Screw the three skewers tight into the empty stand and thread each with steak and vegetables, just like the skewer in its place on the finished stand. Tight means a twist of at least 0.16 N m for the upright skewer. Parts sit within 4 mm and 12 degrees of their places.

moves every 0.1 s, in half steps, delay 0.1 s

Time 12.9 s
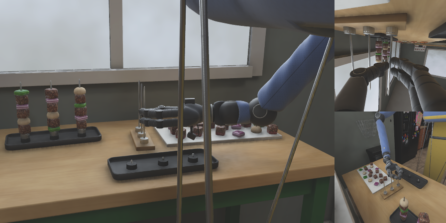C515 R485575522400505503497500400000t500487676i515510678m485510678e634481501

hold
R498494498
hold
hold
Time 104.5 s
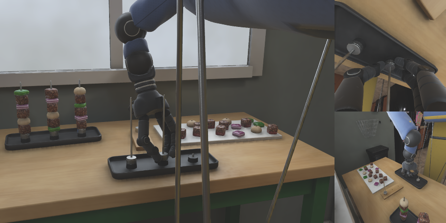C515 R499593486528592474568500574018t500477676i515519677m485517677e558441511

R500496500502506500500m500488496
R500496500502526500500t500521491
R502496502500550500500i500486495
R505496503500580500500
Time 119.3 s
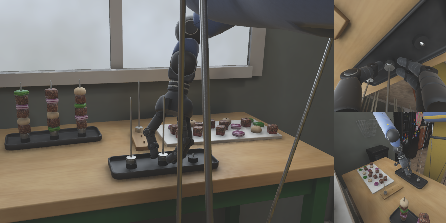C515 R500594486488592464595500470033t500471676i515527678m485527678e602455515

R492494500500390498500e331440501
R491494498502390498500
R489494496502392498500t500501500i500498500m500499500
R493496495502410498500t500504500i500496500m500496500
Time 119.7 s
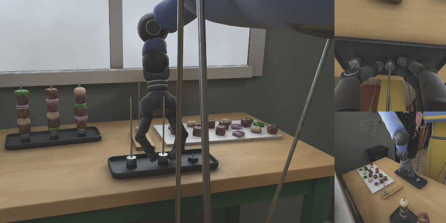C515 R500594486518593467587501549033t500471676i515527678m485527678e568443514

R495496497502436498500i500496500e418492477
R499496496500464498500t500504500i500496500e463512485
Rt500504500i500496500m500496500
Ri500496500
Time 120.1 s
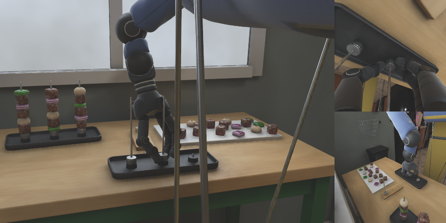C515 R500593487528592474568500573025t500475676i515522678m485523677e558441511

Rt500499500i500496500m500496500
R497498496502500500500i500496500m500496500
R499498496502512500500i500496500
R500498498500534500500i500501500m500496500
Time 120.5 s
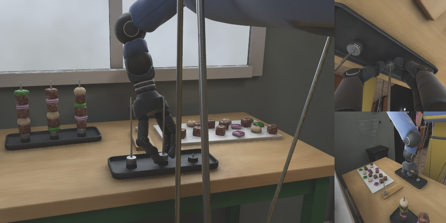C515 R499594486527593474570499571022t500474676i515519678m485519678e559442511

R504498499500562500500i500501500m500496500
R506498499500590500500t500504499i500496499m500497499
R508498500500604500500t500514495i500488496m500491496
R508498499500608502500t500522491i500481493m500485493
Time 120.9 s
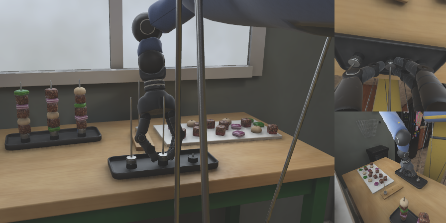C515 R500594486508593463598499517018t500476676i515517678m485516677e583451515

R506498497500610502500t500523490i500482493m500484493
R506496497500610502500
R505496495500610502500
R505496493501610504500t500523490e630556467
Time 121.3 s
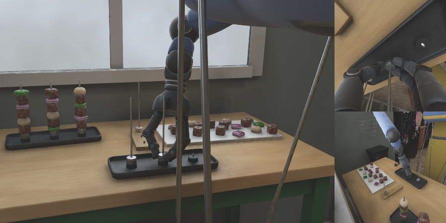C515 R500594486479593470579499439015t500477675i515515677m485514676e615464512

R505496493501610504500
R502498491501610504500
R500498492500606502500
R496498491500602502500i500485494m500482493e533550467
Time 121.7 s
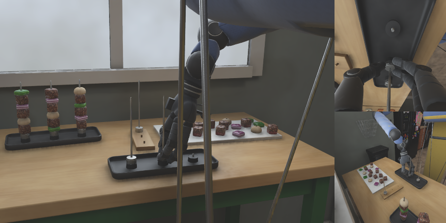C515 R501594486463593495510499401015t500478675i515513677m485518677e634476504

R492498491503596504500t500522491i500487495m500480492e509546474
R488498492502586502500
R487498496502580502500t500520491i500490496m500476491
R486496499502576502500
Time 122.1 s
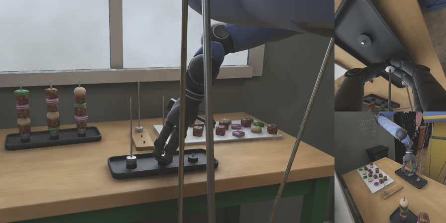C515 R501594485468593518447498415011t500480675i515508675m485520678e633486499

R486496501504570501500i500496498m500475489
R486496503504566499500t500521491i500497499m500472488
R488496502504564499500i500500501e436568463
R490498500504558499500i500502502m500471488e429558469
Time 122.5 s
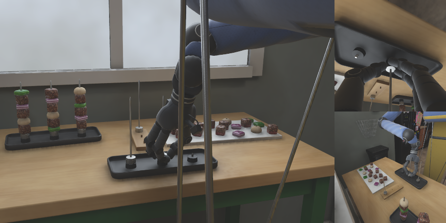C515 R500594484480593532413498450008t500481675i515503672m485521678e621498493

R490496502504552497500i500504503m500470487e417524493
R493496503502536498500i500506504e432500507
hold
R495496505i500509505m500468486
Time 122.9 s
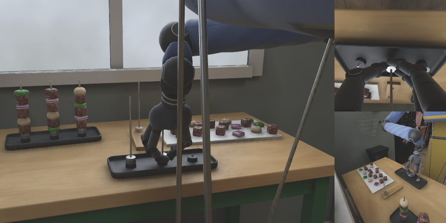C515 R500594484489593535403499474006t500482674i515500672m485522679e610501492

R495496505504502499500
hold
Ri500511505m500467485
hold
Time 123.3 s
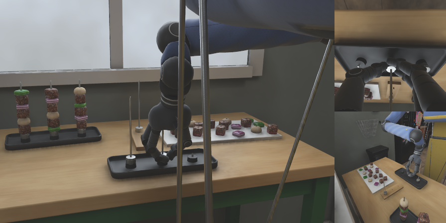C515 R500594484489593536403499474006t500482674i515500672m485522679e609501492

hold
Rt500512495i500508504m500478492
Rt500503499i500502501m500494499
Rt500499500i500501500m500501500
Rt500498500i500503500m500502500
Rt500497500i500505501m500503500
Rt500495500i500510502m500504499
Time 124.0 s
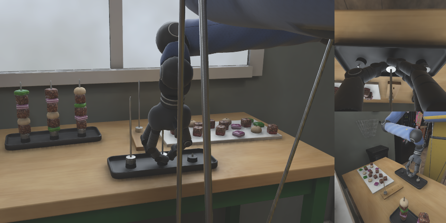C515 R500594484490593536403499475010t500480675i515500671m485524679e609501492

Rt500490501i500525506m500506499
R495494505t500492501i500532507m500503499
Rt500496501i500537508m500501499
Ri500538508m500499500
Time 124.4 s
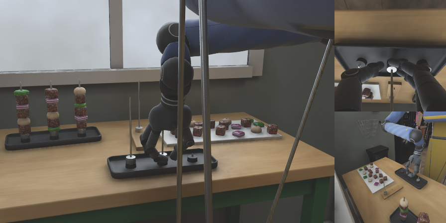C515 R501594484490593536403499475027t500471676i515512672m485529678e609501492

R494500501500492498500i500520504m500499500e508488509
R500498498500474500500i500497501e536470518
R504496497500456500500i500488500
R506496497500446500500i500488499
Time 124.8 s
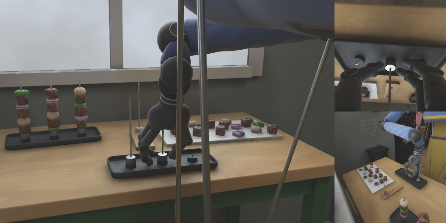C515 R500594486486592535407500463039t500471676i515537679m485528678e615496495

R504496497500442502500i500493499e577454520
R500496498498440502500
R500496498498438502500
R500496500498430502500
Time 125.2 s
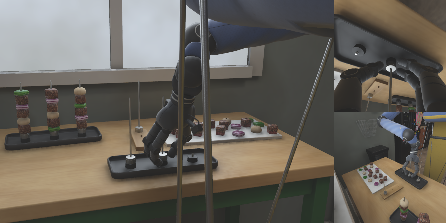C515 R500594485473593526431500428034t500471676i515528678m485528678e627487499

R502496500498424502500
R501496504498420502500e536448520
R501498504498414502500
R498496502498406502500
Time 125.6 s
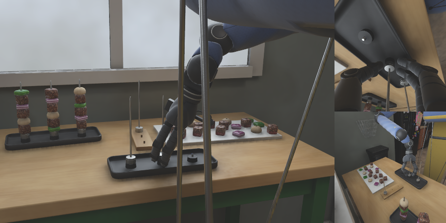C515 R500594486463593507481500402034t500471676i515528678m485528678e634477503

R498496502498400500500e473446531
R496496503498396500500t500501501i500498500m500497500
R494496503500410500500t500504501i500495500m500495500
R498498502500434498500t500504500m500495500
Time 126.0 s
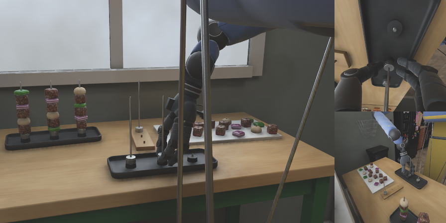C515 R500594486467592480552500414033t500472677i515527678m485527678e625467510

R500496500500464498500t500506500i500495500m500495500
R502496498498492500500t500500499i500495500m500495500
R501496494500518500500i500495500m500495500
R503498493500540498500t500500499i500495500m500495500
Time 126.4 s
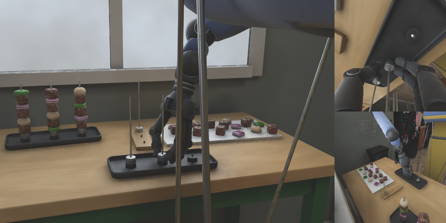C515 R500594487472592474567500426024t500474677i515521678m485521678e623465511

R503498493500568500500i500495500m500495500e551528480
R500498492500592500500t500501500i500495500m500495500
R500498490500600500500i500495500m500495500
R498498490502600500500i500495500m500500499
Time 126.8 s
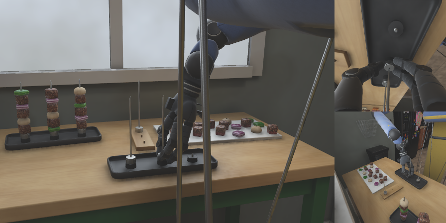C515 R500594486463593495509498400020t500473677i515515678m485516679e633474505

R497498493502596502500i500495500m500500499
R497498494502586502500i500495500e490544479
R495498495502578500500t500509497i500495497m500491497
R493498497502572500500t500517494i500488494m500483494
